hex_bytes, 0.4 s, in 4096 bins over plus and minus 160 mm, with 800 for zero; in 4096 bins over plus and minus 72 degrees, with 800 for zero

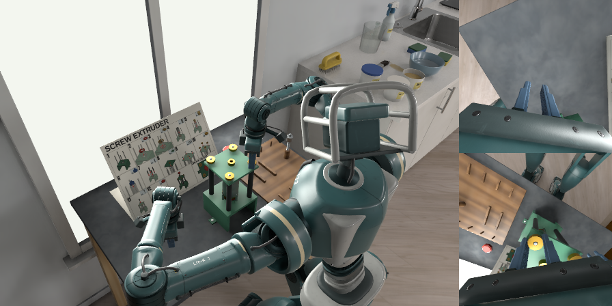R 92 837 866, 0 100 0, -15 0 -99, 28. L -164 1006 675, -1 100 1, -13 -1 99, 22. Base. Camera 1090, 1 68 73, 100 -2 0

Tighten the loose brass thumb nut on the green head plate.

7FE7FC7FF8027FE934FF8800800800800800800CD3800800800
